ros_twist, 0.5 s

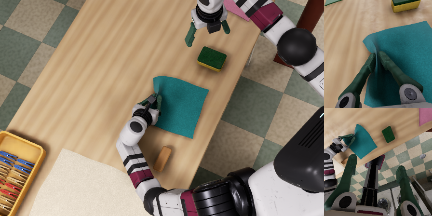R 523 58 1212, 0 0 -100, 0 -100 0, 100. L 515 247 881, 61 -54 -58, -63 -77 5, 4. Camera 5 299 2216, 33 -4 -94, -32 -94 -7

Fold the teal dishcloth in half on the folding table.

right_twist: {linear: {x: 0.000, y: 0.000, z: 0.000}, angular: {x: 0.00, y: 0.00, z: 0.00}}
right_gripper: {position: 0.100}
left_twist: {linear: {x: -0.035, y: -0.043, z: 0.063}, angular: {x: 0.26, y: -0.20, z: 0.00}}
left_gripper: {position: 0.006}
